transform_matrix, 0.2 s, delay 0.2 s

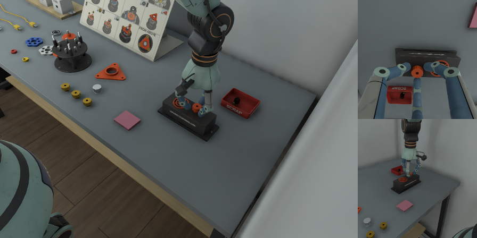R 495 -145 73, 1 -1 -100, 36 93 0, 33, tips 0 -25 147, 22 12 146, -21 12 146. Base. Camera 65 -444 565, 53 44 -73, 69 -72 7
matrix: -0.932 0.363 0.010 0.495 0.363 0.932 -0.006 -0.145 -0.011 -0.002 -1.000 0.073; gripper: 0.033; thumb: 0.000 -0.025 0.147; index: 0.022 0.012 0.146; middle: -0.021 0.012 0.146
base: 0.000 0.000 0.000

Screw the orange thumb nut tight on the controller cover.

matrix: -0.872 -0.490 0.008 0.495 -0.490 0.872 -0.004 -0.145 -0.005 -0.008 -1.000 0.073; gripper: 0.034; thumb: 0.000 -0.025 0.146; middle: -0.022 0.013 0.146
